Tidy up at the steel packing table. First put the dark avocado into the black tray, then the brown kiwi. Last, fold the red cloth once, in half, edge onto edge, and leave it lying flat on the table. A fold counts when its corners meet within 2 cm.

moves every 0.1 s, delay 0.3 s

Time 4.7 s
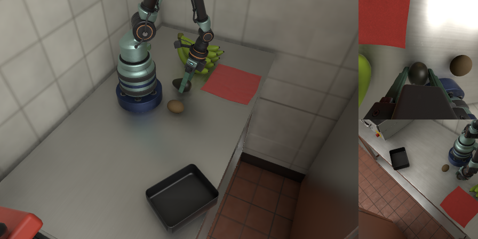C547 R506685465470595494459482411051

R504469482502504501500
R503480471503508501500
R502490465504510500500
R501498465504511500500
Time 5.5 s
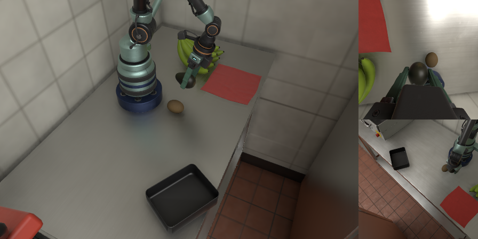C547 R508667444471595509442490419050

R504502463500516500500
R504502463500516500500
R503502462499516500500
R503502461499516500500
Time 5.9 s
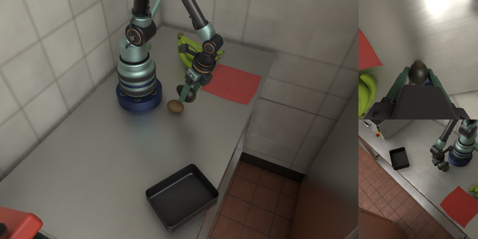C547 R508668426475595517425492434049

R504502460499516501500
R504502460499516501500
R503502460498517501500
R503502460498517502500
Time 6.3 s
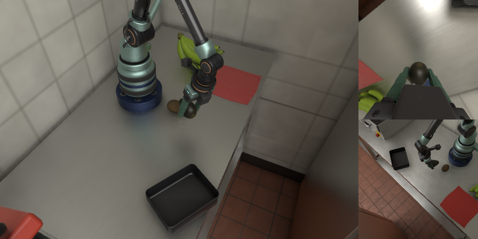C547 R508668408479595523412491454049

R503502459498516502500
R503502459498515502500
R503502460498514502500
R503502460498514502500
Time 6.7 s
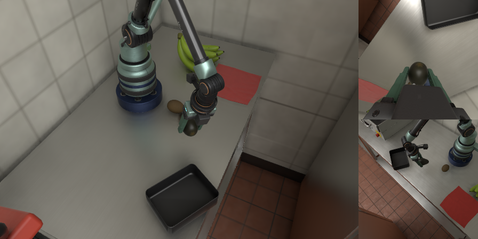C547 R508669390483595526403488477049

R502502459498513502500
R502502458498512502500
R502502459499511502500
R502502460499510501500
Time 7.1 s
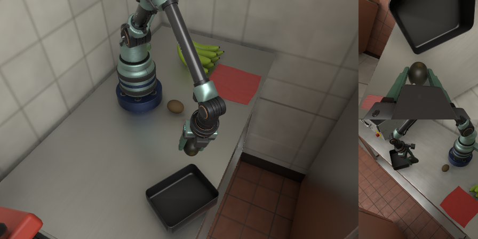C547 R508669372485595527401485498049

R502501465499508501500
R502501472499506500500
R501501483499503500500
R501500493
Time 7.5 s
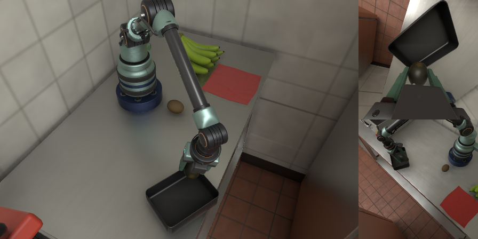C547 R509670355487595529402483513049

hold
hold
hold
R497513498
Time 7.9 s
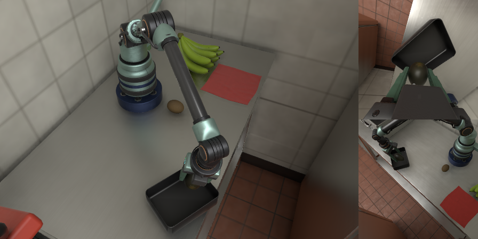C547 R509670350488595528403483516049

R494526496
R495529497500501500500
R498527499
R500522500
R500516500500500500520
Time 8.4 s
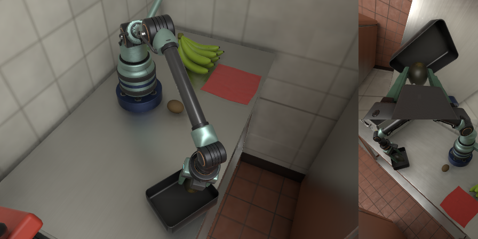C547 R507677349488595529403483516049

R500508500
hold
hold
hold
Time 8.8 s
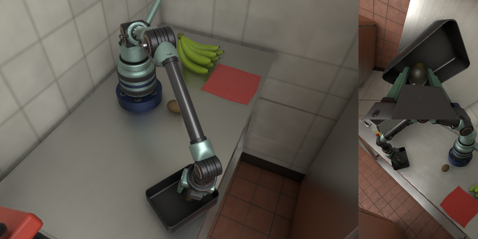C547 R507686350488595529403483516060

hold
R500489500
R500476501500500500505
R500464505500499500500
R499459512500497499500
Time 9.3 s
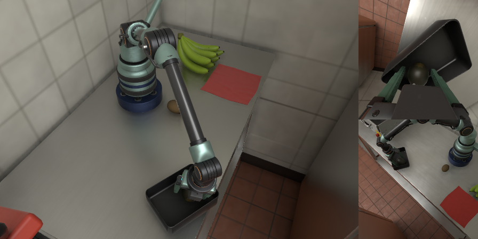C547 R507686349488595529403483516069

R497469530502491498500
R496482547503484497500
R496493556504478496500
R496500558505474495500
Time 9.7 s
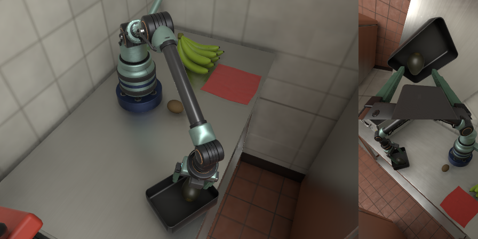C547 R507670353488595527402484513074

R495502559506472495500
R494502559506470495500
R494503558507469495500
R494503559507468496500
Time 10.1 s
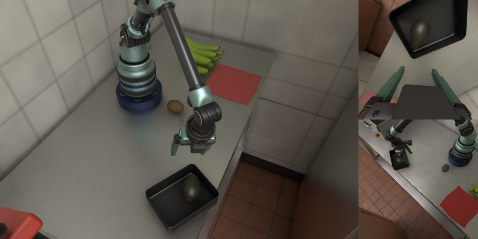C547 R506668378485595528403491478074

R494502558506469496500
R494503557505471497500
R493505556504474499500
R493508551503478501500
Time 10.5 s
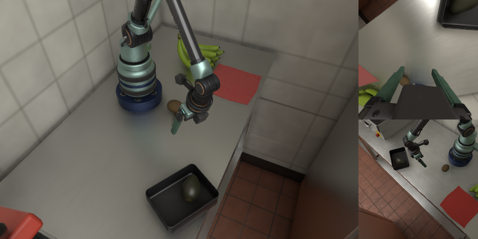C547 R505669404478594527423501436074

R494509539501484501500
R496508526500490501500
R497505512
R498503502
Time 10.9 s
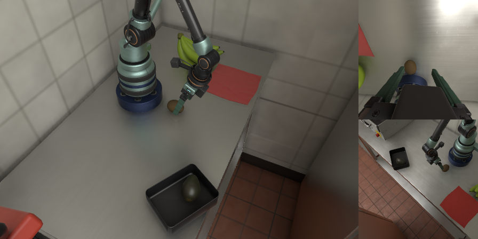C547 R503672428470593521451504413074

R499501499501500500500
hold
hold
R500500500500500500500
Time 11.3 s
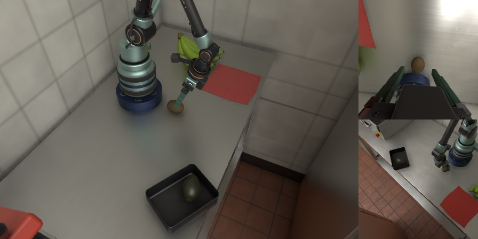C547 R502674434468593519456503410074

R499502500
R496511503
R492521506
R491525507
R491525506
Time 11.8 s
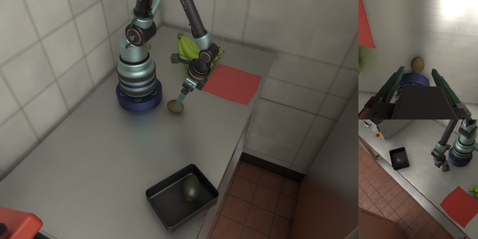C547 R502674433468593519456503410074

R492521504500500500500
R494516503
R497509502
hold
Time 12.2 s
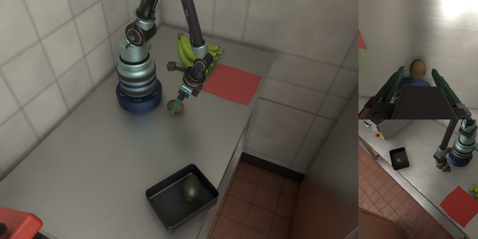C547 R498685436467593519456503410074

R500500500
R500500500500500500493
hold
hold
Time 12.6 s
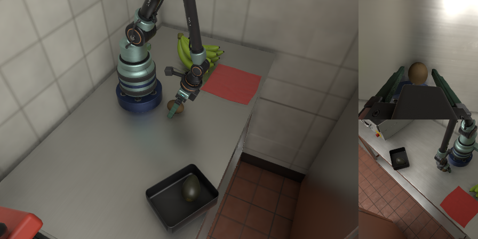C547 R497688437467593519456503410074

hold
R500500500500500500493
hold
R500500500500500500493
hold
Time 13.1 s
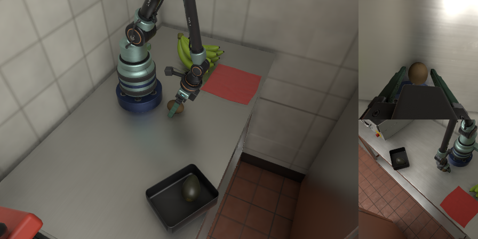C547 R497688437467593519456503410060

R500500500500500500493
hold
R500500500500500500493
hold
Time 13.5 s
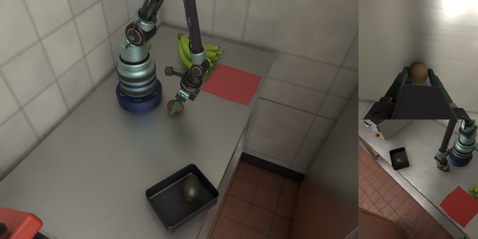C547 R497689437467593519456503410047

hold
R500500500500500500493
R500500499500500500493
hold
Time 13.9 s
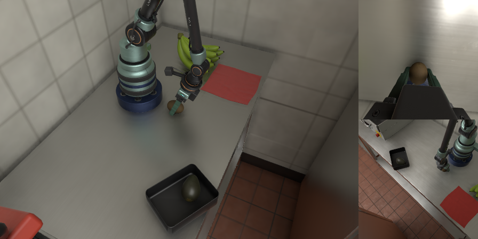C547 R497689437467593519456503410043

hold
R502485500
R504471498500500500492
R505464495
R504463491501500499500
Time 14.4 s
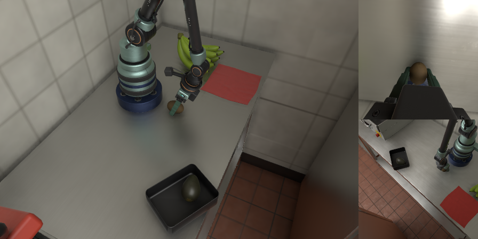C547 R497688437467593519456503410042

R503469481503498496500
R502478471504497494500
R501489465504497493500
R501498462503496492500
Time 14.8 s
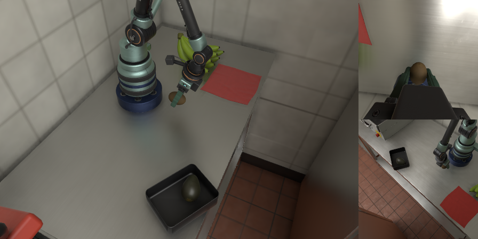C547 R499672433470593520457505410040

R501501462502495492500
R502502462500494492500
R502502461499493492500
R501502460498493493500
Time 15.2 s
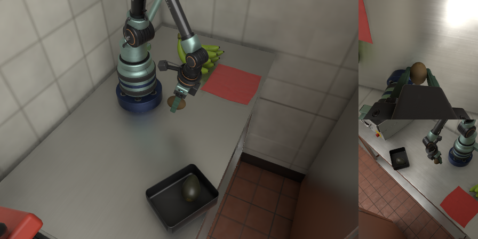C547 R497668417479595524463515408040

R501502459497493493500
R501502459497493494500
R501502460496492494500
R501502459495492494500
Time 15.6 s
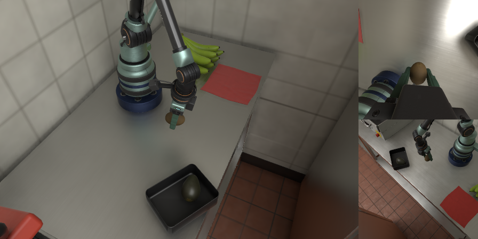C547 R497669399488597521474517405040

R501502459495493495500
R500502459496493496500
R500502459495493496500
R499501459495493497500
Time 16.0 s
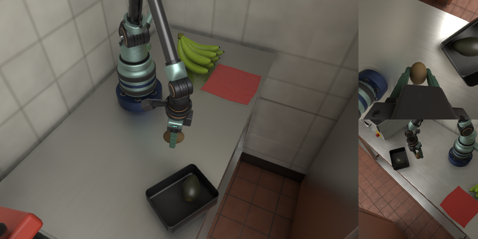C547 R496670381494599514486513402040

R499501459495493497500
R499502459495494497500
R499502459496495498500
R499501460496495498500
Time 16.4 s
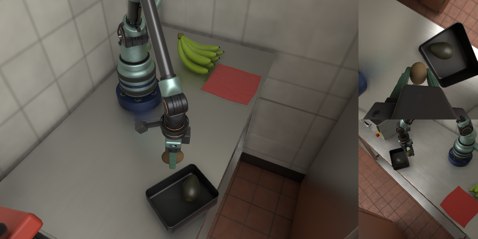C547 R495670363497600508497508400040

R499501465496496499500
R500501472497497499500
R500501483
R500500493
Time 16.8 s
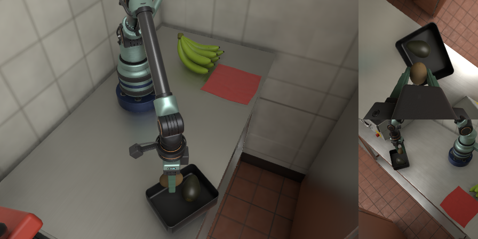C547 R494671346499600502506502400040

hold
hold
hold
R499513500
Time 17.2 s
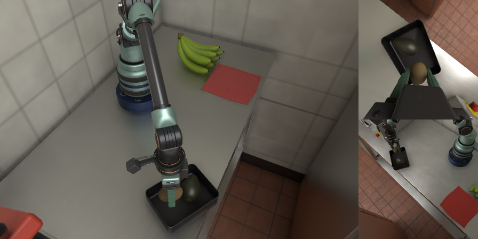C547 R494671339500600500507500400040

R498527499
R499531499
R500527499
R500521500
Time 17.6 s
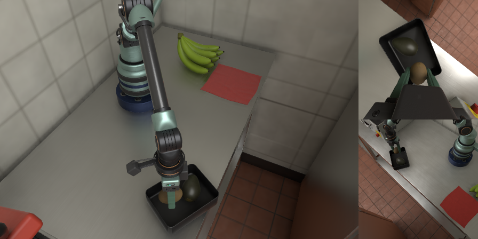C547 R494677339500600500507500400040

R500515500500500500519
R500508500
hold
hold
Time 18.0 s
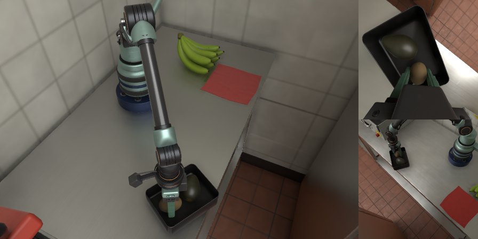C547 R494687339500600500507500400040

hold
hold
hold
R500488500
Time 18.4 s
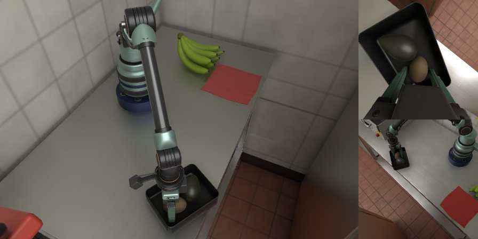C547 R494688339500600500507500400059

R500474501500500500463
R501462504
R503456510500498500500
R507465528500495500500
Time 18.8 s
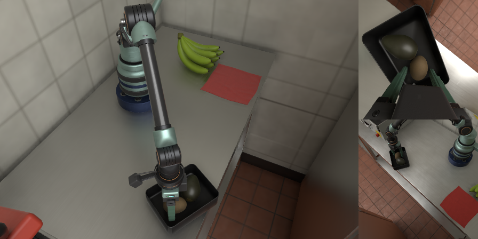C547 R494682339500600500507500400059

R511479547500493500500
R514492556501491500500
R514499559501489500500
R514502560501488500500
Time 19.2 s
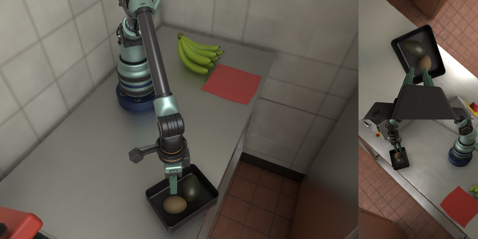C547 R497668351500600499514499401022

R514502560501487500500
R514502559501486500500
R514502559501485500500
R514502560501484500500
